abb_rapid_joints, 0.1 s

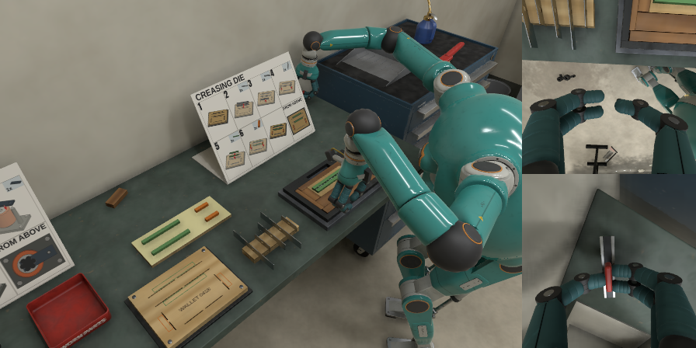R joints 97 85 -65 83 -87 86 28, 579 -425 33, 11 -2 -99, -99 10 -11, 3, tips 0 -11 129, 12 9 130, -12 9 130. L joints 111 95 -53 120 -64 105 -70, 397 291 167, 0 0 -100, -61 -79 0, 13, tips 0 16 129, 12 -14 130, -12 -14 130. Torso joints 381. Base. Camera 478 1067 921, 13 -74 -66, -98 -17 -1
T_ROB_R: MoveAbsJ [97.3,85.2,-65.2,83.0,-86.6,85.7,27.8], vmax, fine, tool0;
T_ROB_R: g_MoveTo 2.7;
T_ROB_R: Set_thumb [0.0,-10.6,128.8];
T_ROB_R: Set_index [11.5,9.4,130.1];
T_ROB_R: Set_middle [-11.5,9.1,130.2];
T_ROB_L: MoveAbsJ [110.7,94.6,-52.9,119.9,-64.2,105.4,-70.2], vmax, fine, tool0;
T_ROB_L: g_MoveTo 12.8;
T_ROB_L: Set_thumb [0.0,15.9,129.0];
T_ROB_L: Set_index [11.5,-13.8,130.5];
T_ROB_L: Set_middle [-11.5,-14.3,130.3];
Set_torso [381.3];
Set_base [0.0,0.0,0.0];

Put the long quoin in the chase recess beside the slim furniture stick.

T_ROB_R: MoveAbsJ [99.7,86.4,-63.9,85.0,-85.2,90.2,27.5], vmax, fine, tool0;
T_ROB_R: g_MoveTo 0.0;
T_ROB_R: Set_thumb [0.0,0.4,121.4];
T_ROB_R: Set_index [11.5,-0.3,124.8];
T_ROB_R: Set_middle [-11.5,-0.5,124.6];
T_ROB_L: MoveAbsJ [110.6,94.6,-53.0,119.9,-64.2,105.4,-70.2], vmax, fine, tool0;
T_ROB_L: g_MoveTo 12.9;
T_ROB_L: Set_thumb [0.0,15.2,128.7];
T_ROB_L: Set_index [11.5,-13.7,130.6];
T_ROB_L: Set_middle [-11.5,-14.4,130.2];
Set_base [-0.1,0.1,0.0];
